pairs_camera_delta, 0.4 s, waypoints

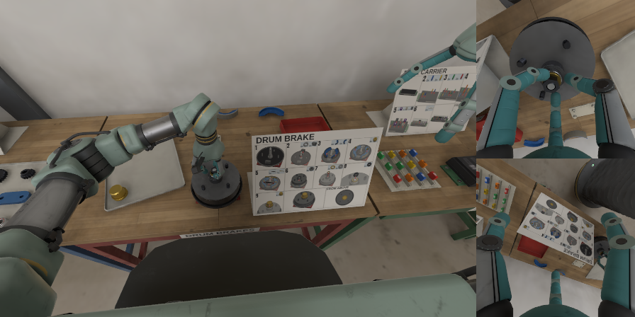R 373 -97 357, 0 62 79, -100 7 -5, 142, tips 0 -82 147, 71 41 147, -71 41 147. L -87 36 652, 1 62 78, -97 19 -15, 33, tips 0 24 146, 25 -5 145, -21 -12 146. Base. Head -5 52. Camera 681, 0 -61 -79

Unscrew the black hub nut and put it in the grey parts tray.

R: position x=+0 y=+0 z=+0 rotation rx=+0.0 ry=+0.0 rz=+0.0 | L: position x=+2 y=+2 z=-1 rotation rx=+0.0 ry=+20.1 rz=+25.9 grip=-4 thumb thumb_x=+0 thumb_y=+0 thumb_z=+0 index index_x=-7 index_y=-3 index_z=-1 middle middle_x=+0 middle_y=+0 middle_z=+0 | base forward=+0 left=+0 turn_left=+0.0
